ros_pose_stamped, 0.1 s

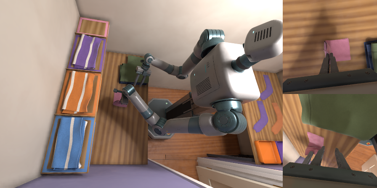R 428 -160 107, 23 56 -80, -96 1 -27, 44. L 561 -5 86, 15 0 -99, -1 -100 0, 4. Base. Camera 584 338 1202, -16 -35 -92, -98 -1 17
right_pose: {position: {x: 0.4280, y: -0.1597, z: 0.1068}, orientation: {x: -0.696, y: 0.644, z: 0.112, w: 0.297}}
right_gripper: {position: 0.0445}
left_pose: {position: {x: 0.5606, y: -0.0054, z: 0.0858}, orientation: {x: 0.997, y: -0.003, z: 0.075, w: 0.001}}
left_gripper: {position: 0.0043}
base: {forward: 0.0000, left: 0.0000, turn_left: 0.000}

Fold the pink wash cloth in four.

right_pose: {position: {x: 0.4281, y: -0.1598, z: 0.1068}, orientation: {x: -0.695, y: 0.645, z: 0.112, w: 0.297}}
left_pose: {position: {x: 0.5599, y: -0.0153, z: 0.0853}, orientation: {x: 0.997, y: -0.001, z: 0.076, w: -0.008}}
left_gripper: {position: 0.0055}
